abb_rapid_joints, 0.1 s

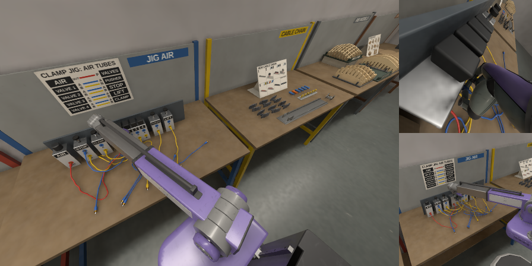R joints -12 87 302 -23 -97 113, 815 91 93, 4 20 -98, -21 -96 -20, 0, tips 18 38 104, 19 59 103, 7 32 70, -8 28 64, -17 31 57. Torso joints 708. Base. Camera 16 119 838, 51 -45 -73, -66 -75 0
MoveAbsJ [-11.8,86.6,302.1,-23.0,-97.0,113.5], vmax, fine, tool0;
g_MoveTo 0.0;
Set_thumb [17.9,37.5,103.6];
Set_index [18.8,59.2,103.5];
Set_middle [7.0,32.1,69.7];
Set_ring [-7.8,28.3,64.4];
Set_little [-16.6,31.0,56.6];
Set_torso [708.1];
Set_base [0.0,0.0,0.0];

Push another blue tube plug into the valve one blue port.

MoveAbsJ [-11.7,86.7,308.4,-23.0,-97.6,113.1], vmax, fine, tool0;
Set_thumb [20.1,52.0,92.3];
Set_index [21.1,47.5,96.9];
Set_middle [6.9,32.2,69.7];
Set_ring [-8.0,28.4,62.3];
Set_little [-16.0,31.0,57.7];
Set_base [0.0,0.2,0.0];
